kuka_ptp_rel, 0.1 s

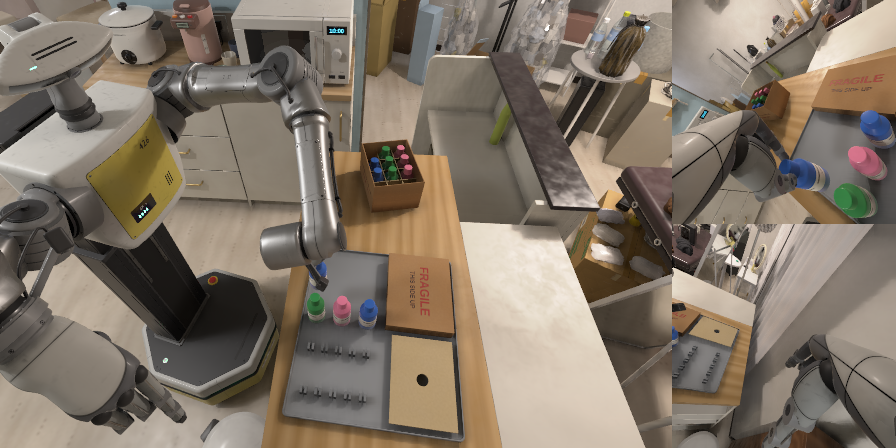R joints 83 107 -47 111 -84 86 -140, 475 -407 430, 0 0 -100, 98 -20 0, 71, tips 9 -10 133, 17 108 136, 6 47 81, -11 43 72. L joints 113 18 -106 73 -75 101 -46, 558 -20 184, -19 7 -98, -34 -94 0, 11, tips 15 -31 134, 17 -67 136, 7 -49 67, -11 -46 60. Torso joints 735. Base. Camera 736 -447 900, -19 59 -78, 95 30 0

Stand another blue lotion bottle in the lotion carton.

R: PTP_REL {A1 -0.03, A2 -0.06, A3 -0.03, A4 0.13, A5 -0.09, A6 -0.04, A7 0.16}
R: GRIP(71.9)
L: PTP_REL {A1 2.17, A2 2.15, A3 -1.41, A4 1.85, A5 1.51, A6 -0.56, A7 -1.11}
L: GRIP(0.0)
SET_torso({t1 1.0})
